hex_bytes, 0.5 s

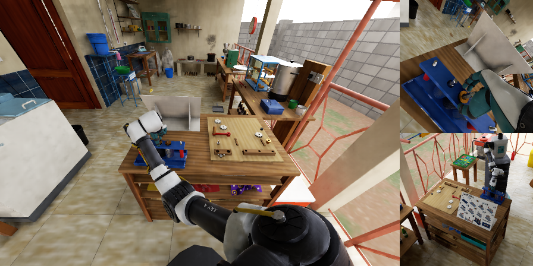R -208 490 544, 4 100 1, -21 0 98, 39, tips 15 20 124, 24 73 126, 6 74 126, -10 40 61, -22 40 55. Base. Head -40 36. Camera 1432, 2 62 79, 100 -4 0

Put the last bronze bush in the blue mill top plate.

7E58035D680080080098F8008008008008008008008008008017FC8247FC80A82E800800800800800
